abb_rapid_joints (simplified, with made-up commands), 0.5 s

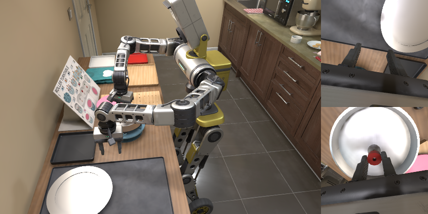R joints 98 11 -100 88 -82 82 -163, 431 13 138, 0 0 -100, 86 -51 0, 30. L joints 106 47 -112 79 -78 82 -69, 522 302 164, 1 0 -100, 99 -15 1, 60. Torso joints 448. Base. Camera 506 1025 921, -21 -77 -60, -96 26 0
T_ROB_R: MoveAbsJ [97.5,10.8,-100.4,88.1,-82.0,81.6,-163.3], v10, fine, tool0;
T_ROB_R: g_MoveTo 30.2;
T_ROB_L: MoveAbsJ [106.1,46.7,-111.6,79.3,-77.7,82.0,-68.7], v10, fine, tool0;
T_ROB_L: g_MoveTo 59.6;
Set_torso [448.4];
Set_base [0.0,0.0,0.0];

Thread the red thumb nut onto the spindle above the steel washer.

T_ROB_R: MoveAbsJ [96.3,10.8,-101.2,88.4,-83.3,80.4,-162.9], v30, fine, tool0;
T_ROB_R: g_MoveTo 24.4;
Set_base [0.1,0.1,0.0];
